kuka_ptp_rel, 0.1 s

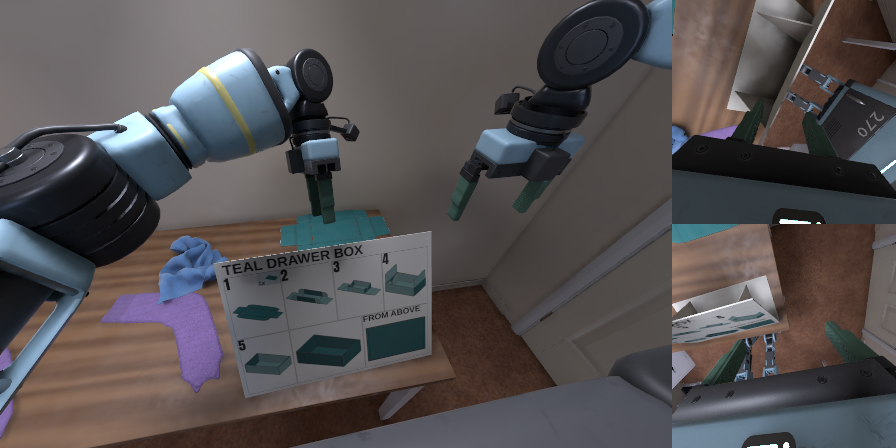R joints 0 134 31 114 128 -77 39, 413 -308 358, 1 0 -100, 0 -100 0, 110. L joints 121 -4 -85 49 119 -111 -15, 486 -41 324, -44 -5 -90, -87 -23 44, 55. Torso joints 447. Base. Camera 172 -14 586, 72 -12 -68, -17 -99 0

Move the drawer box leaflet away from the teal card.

R: PTP_REL {A1 -0.09, A2 -0.04, A3 -0.06, A4 0.04, A5 -0.06, A6 0.07, A7 0.00}
L: PTP_REL {A1 0.25, A2 -1.86, A3 -2.15, A4 -2.88, A5 1.89, A6 -0.62, A7 -4.66}
L: GRIP(50.0)
